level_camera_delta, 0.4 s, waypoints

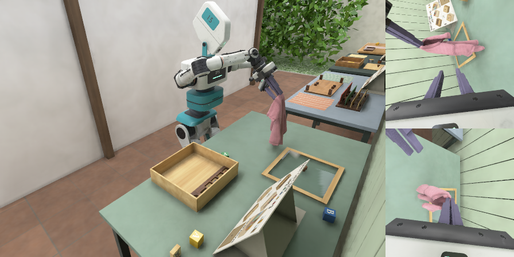R 469 437 1183, 61 75 -27, 48 -62 -63, 3. L 522 518 1361, 26 34 -90, -19 93 30, 39. Base. Camera 801, -1 48 88, 100 3 0

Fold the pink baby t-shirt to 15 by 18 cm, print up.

R500500500500500499498 L484507485484479522511 B500500500
